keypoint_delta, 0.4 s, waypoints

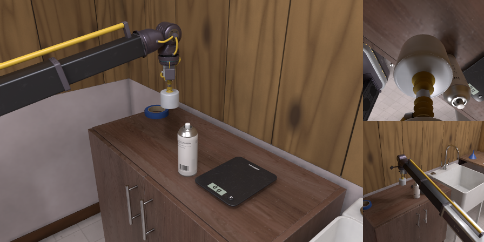R -43 364 996, 0 100 0, 99 0 10, 0. Camera 1461, 0 43 90, 100 1 0

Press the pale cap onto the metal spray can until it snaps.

R541486413500499500500499500
